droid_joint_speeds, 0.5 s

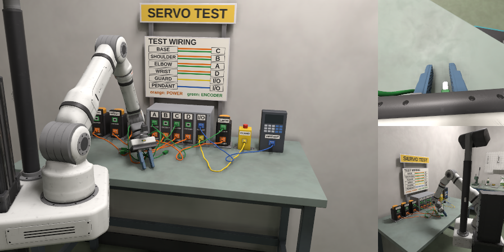R joints -64 46 105 -28 60 157, 332 348 17, 17 -56 -81, -96 -30 0, 28. Torso joints 535. Base. Camera 198 -933 557, 23 94 -27, 97 -23 2

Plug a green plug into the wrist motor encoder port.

[-0.06, 0.07, -0.18, 0.16, 0.14, 0.07, 0.75, 0.000, 0.000, 0.000, 0.000]
